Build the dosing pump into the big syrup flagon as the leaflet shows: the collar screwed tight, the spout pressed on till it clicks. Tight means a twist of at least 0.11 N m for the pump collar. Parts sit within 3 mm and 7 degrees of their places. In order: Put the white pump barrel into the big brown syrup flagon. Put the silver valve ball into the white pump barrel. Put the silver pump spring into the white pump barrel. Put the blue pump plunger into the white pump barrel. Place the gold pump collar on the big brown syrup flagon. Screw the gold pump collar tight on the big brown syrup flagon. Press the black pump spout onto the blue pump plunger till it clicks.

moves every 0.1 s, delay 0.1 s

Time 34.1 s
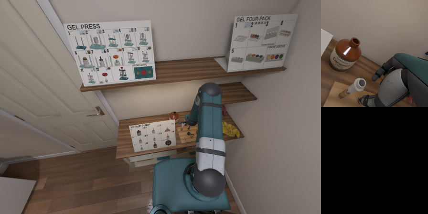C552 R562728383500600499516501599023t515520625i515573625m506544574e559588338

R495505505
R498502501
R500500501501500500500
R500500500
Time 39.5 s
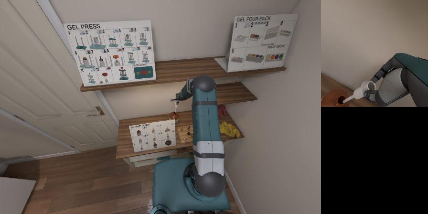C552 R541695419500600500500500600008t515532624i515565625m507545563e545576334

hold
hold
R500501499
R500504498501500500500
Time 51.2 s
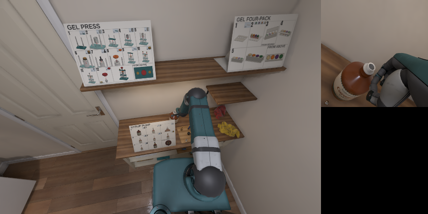C552 R545734406500600499503501600000t518541607i519552609m506543574e548600342

Ri501495497m500500497
Rm500500498
R501498498500501500500t500501498i500499498
R503495494500502501500t500495501i499507500m500500502
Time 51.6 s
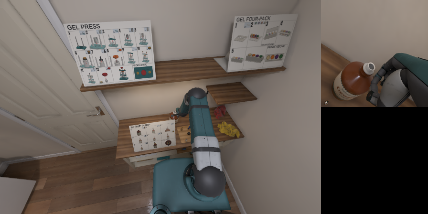C552 R545733406500600499503501600000t517540606i519551608m506543570e548599342

R505489486500503502500t500489500i498514500m500499503
R506483478501505502500t500489501i498514500
R505479468501506503500t500491501m500500502
R503477459502507504500t500496500
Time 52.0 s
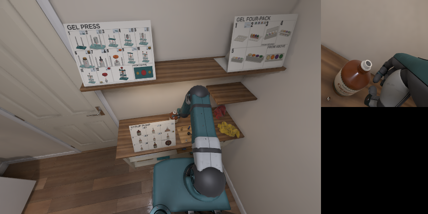C552 R547728399497600501509500600008t517530606i518564607m506543573e549590340

R499476454503507505500m500501501
R495477453503506505500
R489479454502503504500
R483481455502501503500
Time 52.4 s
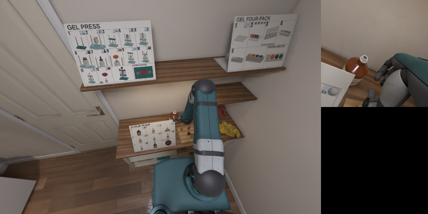C552 R546717380490599506518496598012t517528606i517566607m506543574e548578335

R475487458501497502500
R468495461500492500500
R463501465498488499500
R460504467498485497500
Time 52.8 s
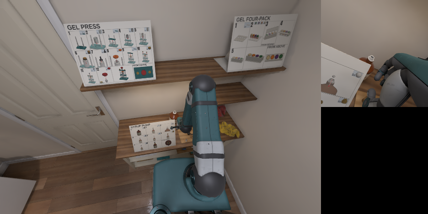C552 R537713364488599507513494599012t517528606i517566607m506543574e543574333

R460506467498483497500
R461508467498483497500
R461508468498483497500
R462507469498483497500
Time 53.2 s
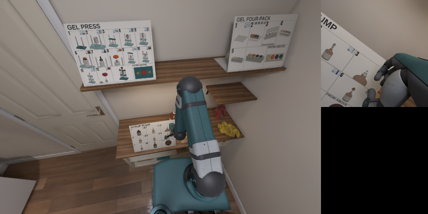C552 R519715348493600501486498599012t517528606i517566607m506543574e526577332

R462507470499483498500
R463506471499483498500
R464505471500482498500
R466504471500483498500
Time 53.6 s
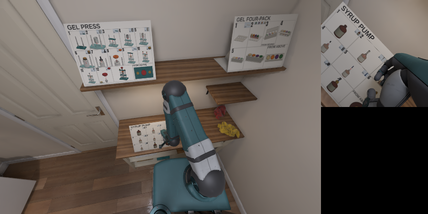C552 R505718335497600499461500592012t517528606i517566607m506543574e511580327

R472503474500485499500
R478502478501488499500
R484502484501491500500
R489501490500494500500
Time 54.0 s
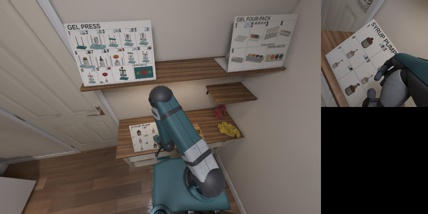C552 R494719325500600500443500582012t517528606i517566607m506543574e500582322

R494501495
hold
hold
hold
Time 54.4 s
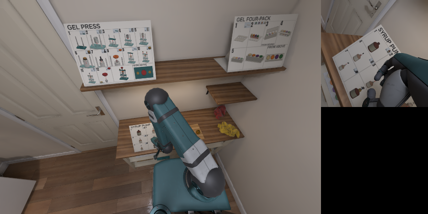C552 R492720323500600500440500580012t517528606i517566607m506543574e498582321

B500500499
B500500495
B500500488
B500500480
B500500472
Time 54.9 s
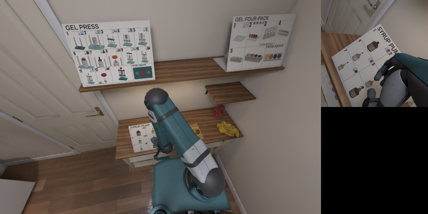C552 R492720323500600500440500580012t517528606i517566607m506543574e499582321

B500500465
B500500459
B500500453
R501500500 B500500447
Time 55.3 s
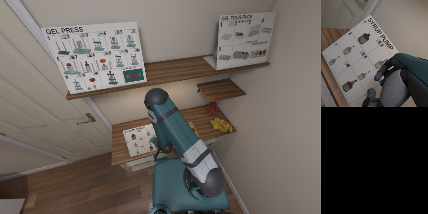C552 R492720323500600500440500580012t517528606i517566607m506543574e500582322

B500500442
B500500437
B500500432
B500500427
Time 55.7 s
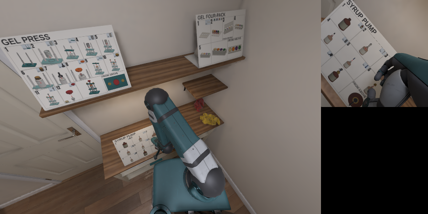C552 R492720323500600500440500580012t517528606i517566607m506543574e501582322

B500500424
B500500422
B500500420
B500500417
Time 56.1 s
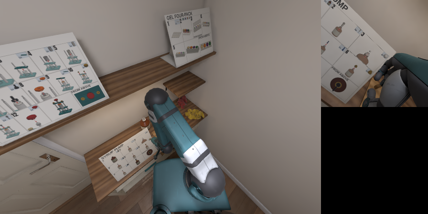C552 R492720323500600500440500580012t517528606i517566607m506543574e501582322

R501499501 B500500416
B500500416
R501500500 B500500416
B500500416
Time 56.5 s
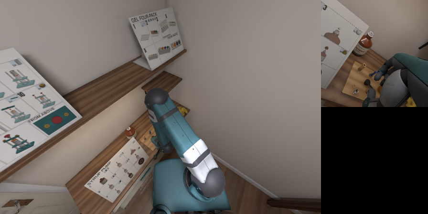C552 R492720323500600500440500580012t517528606i517566607m506543574e499581321

B500500418
B500500421
B500500424
B500500426
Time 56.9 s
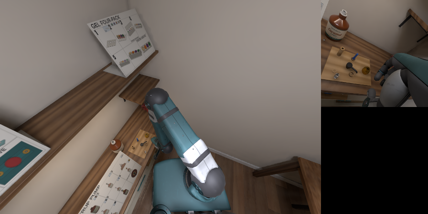C552 R492720323500600500440500580012t517528606i517566607m506543574e501582322

B500500430
B500500435
R500500500 B500500440
B500500445
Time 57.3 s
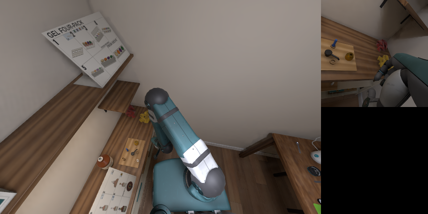C552 R492720323500600500440500580012t517528606i517566607m506543574e500582322

B500500451
B500500458
B500500464
B500500471
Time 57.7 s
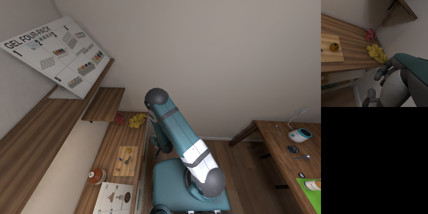C552 R492720323500600500440500580012t517528606i517566607m506543574e499582321

B500500478
R500500499 B500500485
R499500499 B500500493
B503500498
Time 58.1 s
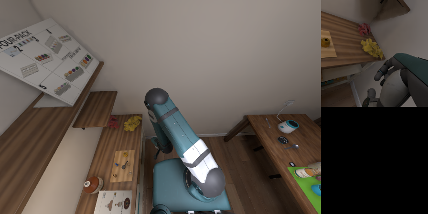C552 R492720323500600500440500580012t517528606i517566607m506543574e498582321

B510500500
B521500501
B532500501
B541500500
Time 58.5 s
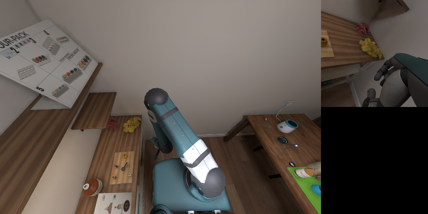C551 R492720324500600500440500580012t517528606i517566607m506543574e498582324

B549500500
B556500500
B561500500
B565500499
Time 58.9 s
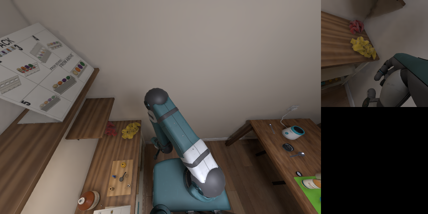C552 R492720323500600500440500580012t517528606i517566607m506543574e498582325

B568500499
B568500499
B566500500
B563500500
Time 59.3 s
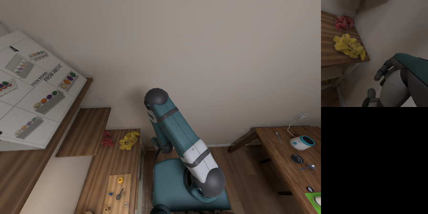C552 R492720323500600500440500580012t517528606i517566607m506543574e498582324

B559500500
B553500499
B545500499
B536500500
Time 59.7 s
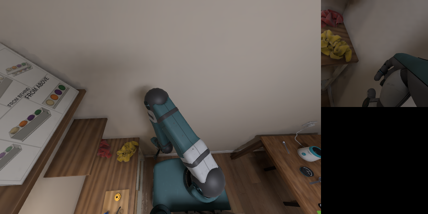C552 R492720323500600499440500580012t517528606i517566607m506543574e498582322

B527500500
B517500500
hold
B501500504
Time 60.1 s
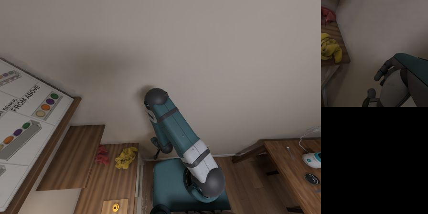C552 R492720322500600499440500580012t517528606i517566607m506543574e498582320

R501499498 B500500510
B500500518
B501500524
B502500530
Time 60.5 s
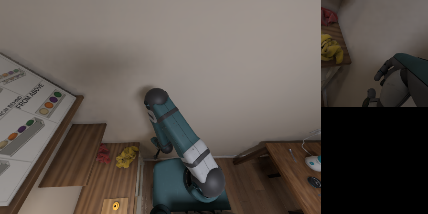C552 R492720323500600500440500580012t517528606i517566607m506543574e497582320

B503500536
B503500543
R499500500 B503500549
B503500554
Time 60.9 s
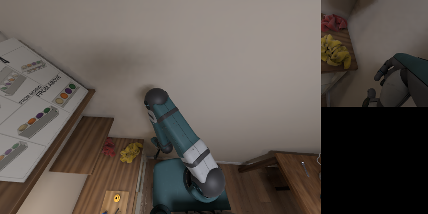C552 R492720323500600500440500580012t517528606i517566607m506543574e498582321

B504500559
B504500563
B504500568
B504500572
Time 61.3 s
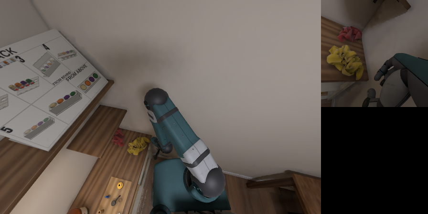C552 R492720323500600500440500580012t517528606i517566607m506543574e496582319

B505500575
B505500577
R500500500500499500500 B505500581
B506500583
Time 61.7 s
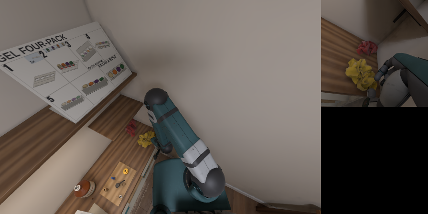C552 R492720323500600500440500580012t517528606i517566607m506543574e496582319

B506500584
B506500585
B505500586
B505500586
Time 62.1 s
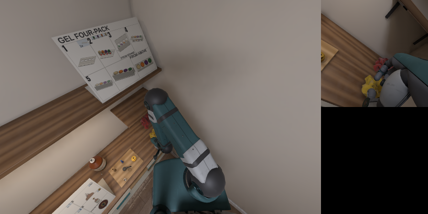C552 R492720323500600500439500579012t517528606i517566607m506543574e496582319

B506500585
B506500584
B505500582
B505500579
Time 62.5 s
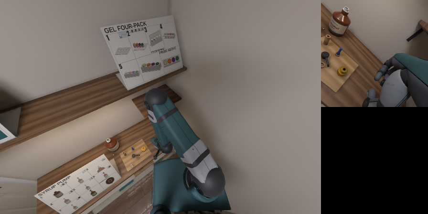C552 R492720323500600500439500579012t517528606i517566607m506543574e496582319

B505500576
B505500573
B505500569
B505500565
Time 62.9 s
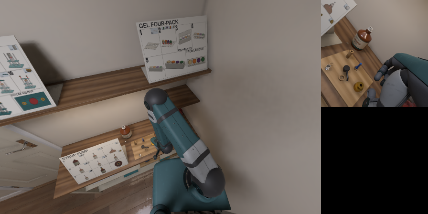C552 R492720323500600500439500579012t517528606i517566607m506543574e498582321

B504500561
B504500555
B503500549
B503500543
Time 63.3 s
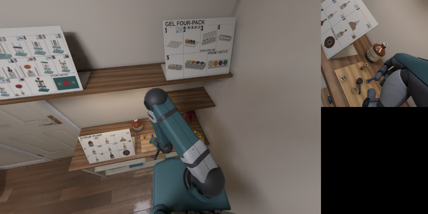C552 R492720323500600500439500579012t517528606i517566607m506543574e497582320

R501500500 B503500538
B502500531
R501500500500500500500 B502500525
B502500518
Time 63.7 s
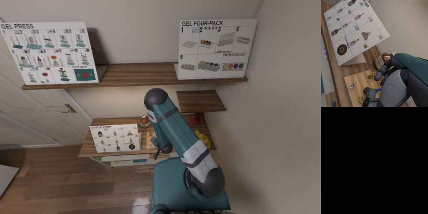C552 R492720323500600500439500579012t517528606i517566607m506543574e498582320

B501500512
R500500501
hold
hold
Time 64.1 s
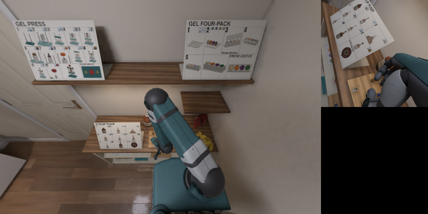C552 R492720323500600500439500579012t517528606i517566607m506543574e498582321

R499503504 B500500500
R496506509501499499500
R492512517503497498500
R488519525504496498500
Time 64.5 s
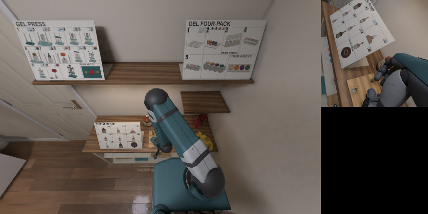C552 R491722326501600501438500579012t517528606i517566607m506543574e498584322

R484525533505495497500
R482528539505494497500
R481529541506494497500
R481529541506494497500
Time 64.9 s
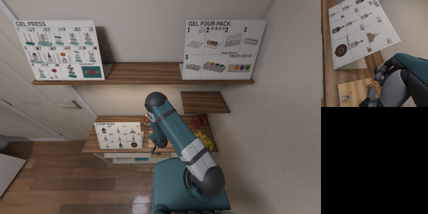C552 R484733341505600508432497573012t517528606i517566607m506543574e497595326

R481528541506493496500
R482529540506493496500
R483530540507494496500
R483530541507494496500
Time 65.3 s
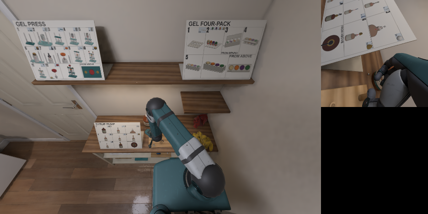C552 R475746359510598518425496566012t517528606i517566607m506543574e497609329

R481529541506493496500
R478528540506492495500
R476529539506491495500
R475529537506491494500
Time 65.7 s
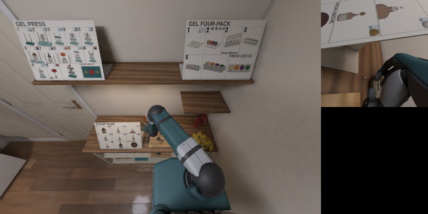C552 R468757375514595526419496558012t517528606i517566607m506543574e498621330

R478525532505491494500
R482520526504493495500
R488514518503495497500
R493510510
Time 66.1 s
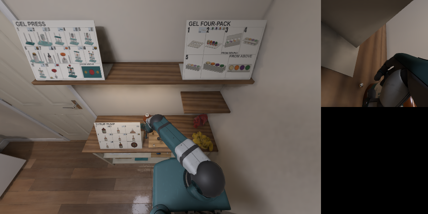C552 R459769391519592535412500547012t517528606i517566607m506543574e499642327

R497505504501499500500
R499502501
hold
hold
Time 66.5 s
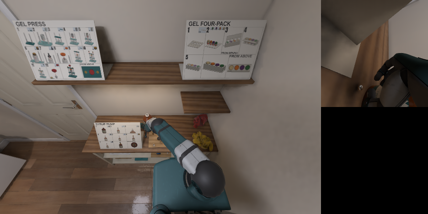C552 R457771393519591536411500546012t517528606i517566607m506543574e500646326

R501503500
R502507500
R504511500500501500500
R504513501
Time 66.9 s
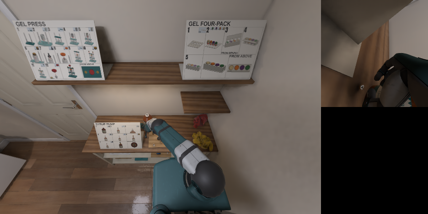C552 R458773393519591537411500546012t517528606i517566607m506543574e500647326

R502513500
R501511499
R500509500
R500507500
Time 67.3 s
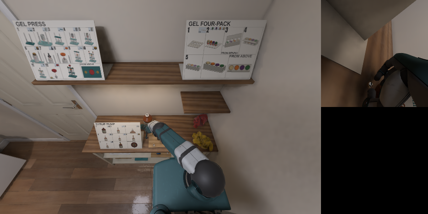C552 R459778393519591536411500546012t517528606i517566607m506543574e503655323

R500504500
R500501500
hold
hold
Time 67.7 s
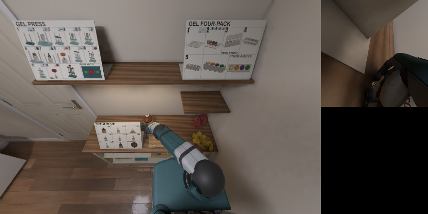C552 R459780393519591536411500546012t517528606i517566607m506543574e503657323

hold
hold
R501501500
hold
R500501501
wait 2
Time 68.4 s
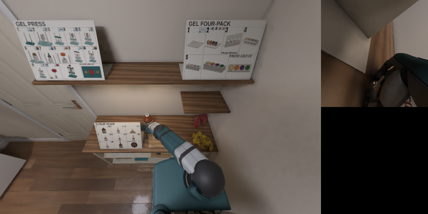C552 R459780393519591536411500546012t517528606i517566607m506543574e503658322

hold
Rt500505500i500496501
hold
Ri500495500
Ri500495500
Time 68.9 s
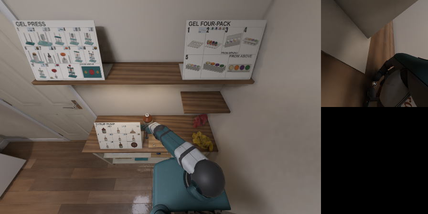C552 R459780393519591537411500546007t517531606i518564608m506543574e503658322

Rt500501500i501495500
Rt500497500i501495500
Rt500496500i501495500
Rt500499500i500499500
